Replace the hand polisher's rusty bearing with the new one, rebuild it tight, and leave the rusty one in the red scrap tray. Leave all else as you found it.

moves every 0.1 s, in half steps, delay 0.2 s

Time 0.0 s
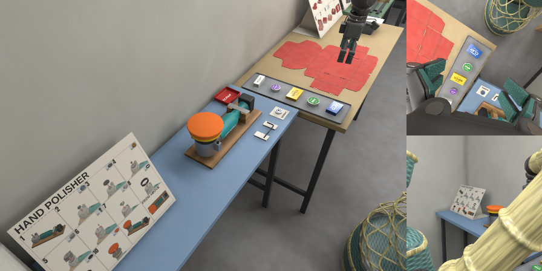C545 R638664527500600500462500408112e756597549

hold
B501500503
B504500510
R498500499 B508500521
R496502499 B512500531
B516501541
R497500497 B519501550
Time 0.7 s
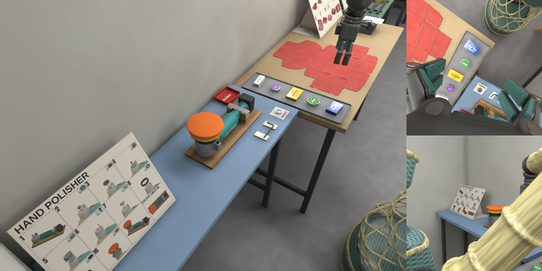C545 R631664523500600500466500406112e750597550

B522501558
B525502565
R499500497 B528502571
B530502574
B531502578
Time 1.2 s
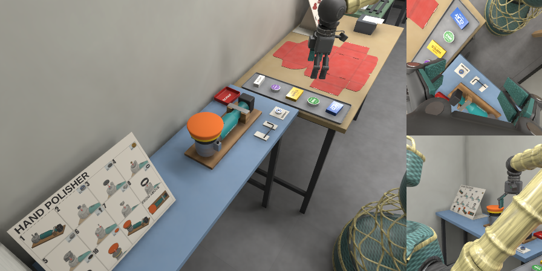C545 R598664499500600500487500401112e712597551

B531502580
B531502580
B531502580
B530502577
B528502573
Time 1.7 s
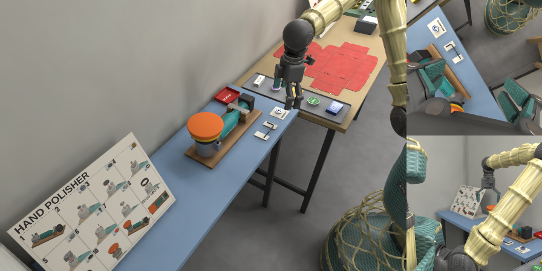C545 R562664456500600500516500401112e656597539

B526502567
R503498499 B524502560
B521501553
B518501544
R503498503 B514501535
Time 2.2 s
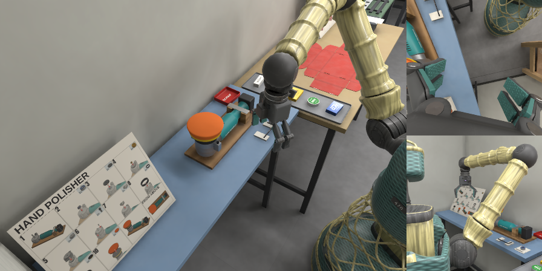C545 R543664411500600500540500409112e611597515

B510501525
B506501515
R501498503
B506501501
R501498503 B515501500
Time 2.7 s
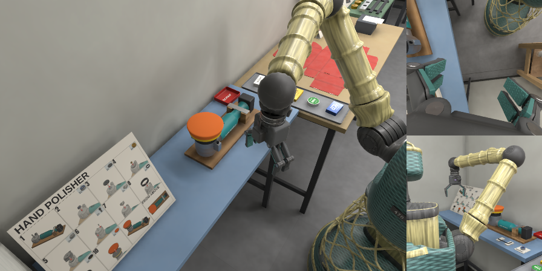C545 R538664393500600500549500413112e594597500

B524500498
B533500496
B541500497
B548500498
B555500498
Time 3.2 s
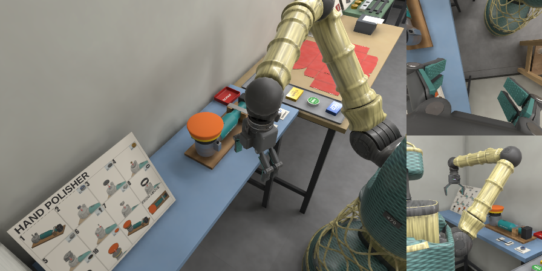C545 R528663388500600500550500413112e585597495

B560500498
B565500499
B568500499
B570500499
B571500499
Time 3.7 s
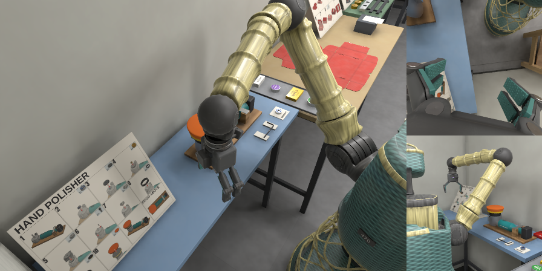C545 R500664372500600500549500413112e559597481

B570500499
B568500500
B565500500
B560500500
B555500500
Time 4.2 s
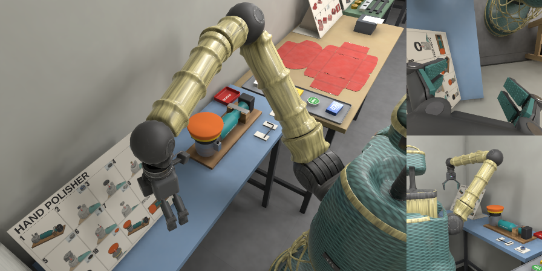C545 R468664354500600500549500413112e526597462

B549500500
B541500499
B533500500
B525500500
B515500500
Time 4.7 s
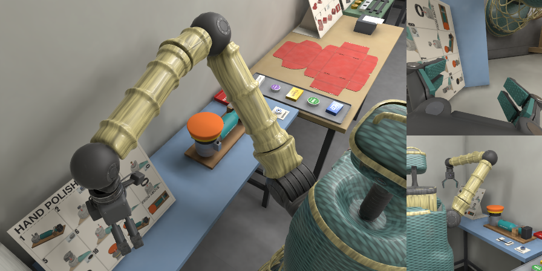C545 R444664341500600500549500413112e502597448

B506500500
B502500497
B501500490
B501500481
B501500472
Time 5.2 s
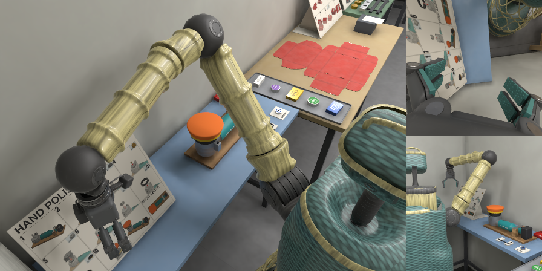C545 R440663340500600500548500412112e496597445

R503498503 B502500463
B503500454
B504500447
R499500502 B505500440
B505499434
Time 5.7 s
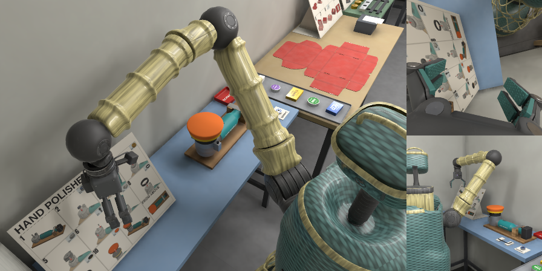C545 R438664361500600500536500407112e507597457

B505499429
B506499425
B506499421
B506499419
B507499418
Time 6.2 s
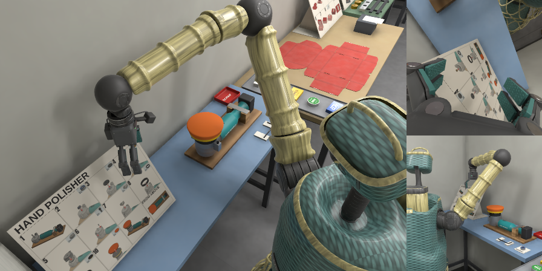C545 R444664401500600500511500401112e533597475

B507499417
R500500500 B506499417
B506499419
R503498499 B506499422
B506499425
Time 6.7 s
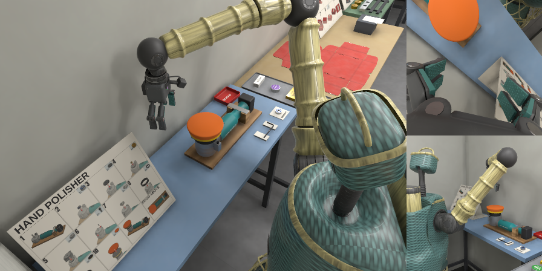C545 R463664445500600500480500402112e571597488

B506499429
B505499434
R499500497 B504499440
B504500447
B503500454
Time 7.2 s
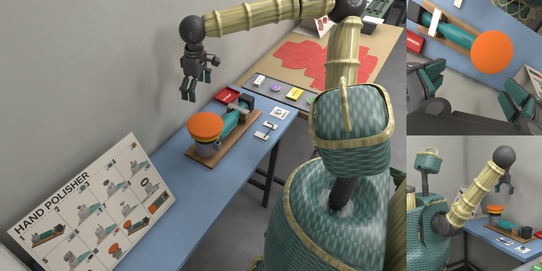C545 R490664477500600500454500411112e607597490

R496500499 B503500461
B502500469
B501500478
R499500497 B501500488
R497498497
